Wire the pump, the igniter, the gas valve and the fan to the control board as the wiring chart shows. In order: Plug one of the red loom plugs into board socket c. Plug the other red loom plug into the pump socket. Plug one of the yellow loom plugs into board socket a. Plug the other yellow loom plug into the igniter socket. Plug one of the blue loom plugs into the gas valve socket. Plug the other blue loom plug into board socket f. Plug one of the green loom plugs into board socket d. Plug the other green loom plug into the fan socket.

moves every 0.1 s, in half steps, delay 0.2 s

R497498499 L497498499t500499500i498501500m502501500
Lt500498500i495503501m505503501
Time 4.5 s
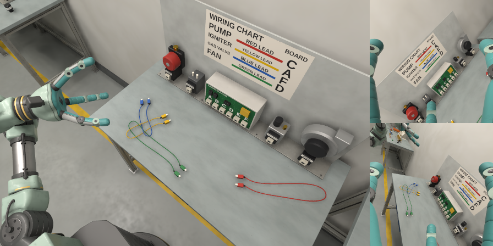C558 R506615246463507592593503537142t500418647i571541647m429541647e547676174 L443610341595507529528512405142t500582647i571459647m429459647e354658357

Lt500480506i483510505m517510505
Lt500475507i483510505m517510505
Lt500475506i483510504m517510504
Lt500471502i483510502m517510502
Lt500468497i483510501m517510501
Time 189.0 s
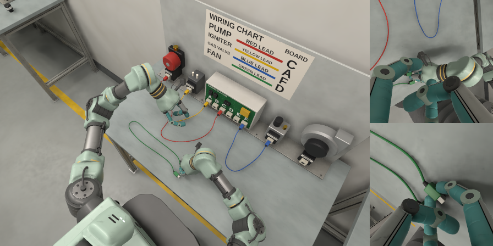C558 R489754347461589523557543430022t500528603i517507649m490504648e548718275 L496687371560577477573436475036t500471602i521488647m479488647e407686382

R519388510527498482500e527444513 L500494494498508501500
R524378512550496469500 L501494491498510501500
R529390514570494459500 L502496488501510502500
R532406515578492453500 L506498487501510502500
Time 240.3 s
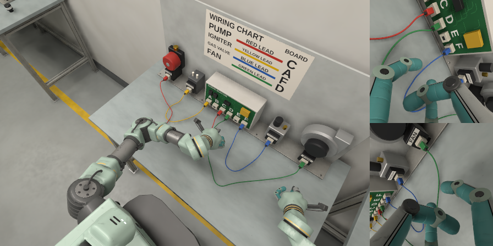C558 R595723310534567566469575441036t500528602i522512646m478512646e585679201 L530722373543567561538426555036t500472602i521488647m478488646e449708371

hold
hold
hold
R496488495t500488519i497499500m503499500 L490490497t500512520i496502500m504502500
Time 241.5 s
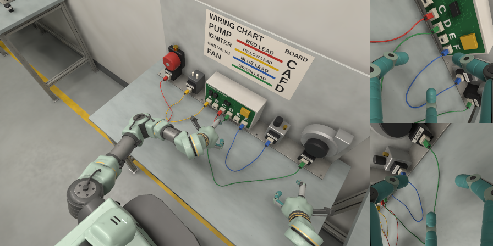C558 R594716304531567568472574439087t500449647i545526647m455526647e584675195 L526716372543567561538425555083t500548647i543475647m457475647e447703374

R497460471t500491500i511506499 L467460494t500511500m488493499
R497464476t500495499 L470466495t500506500i505497500
R497468477 L474468495t500505499
R496472480t500498499 L477472496t500503499
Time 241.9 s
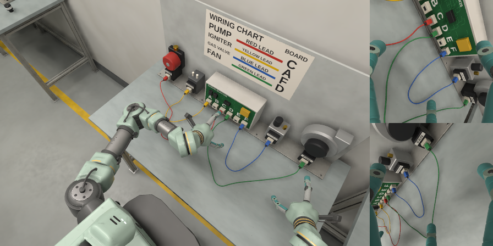C558 R594709299531567568472574439142t500421647i570540646m430540647e582672189 L521709371543566561538425554142t500579647i570460646m431460647e443690378

R495476483 L481476495t500500499
R497482488t500501500 L485482495t500499500
hold
hold
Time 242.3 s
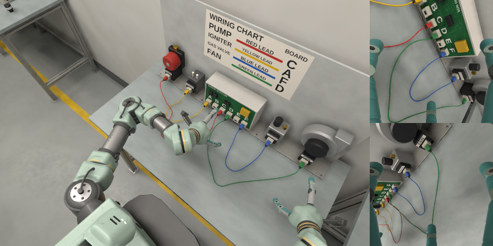C558 R594705296531567568472574439142t500418646i571541646m430541646e581671186 L517705371543567561538426555142t500583646i571459647m430459647e441684380

hold
hold
hold
R496496500
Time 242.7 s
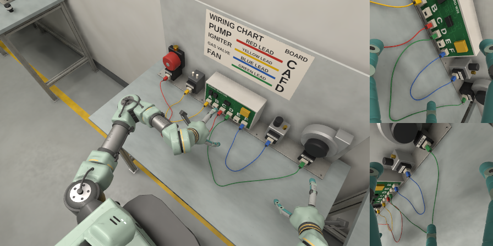C558 R594704295531567567472574439142t500418646i571541646m430541646e581670186 L516704370543567561538426555142t500582646i571459647m430459647e441682380

hold
hold
hold
hold
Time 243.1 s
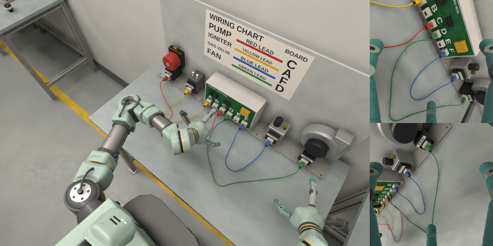C558 R594704295531567567472574439142t500418646i571541646m430541646e581670186 L516704370543567561538426555142t500582646i571459647m430459647e441682380

hold
hold
hold
hold
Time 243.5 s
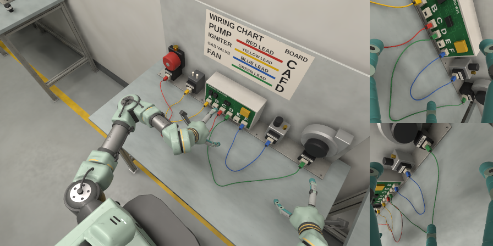C558 R594704295531567567472574439142t500418646i571541646m430541646e581670186 L516704370543567561538426555142t500582646i571459647m430459647e441682380

done
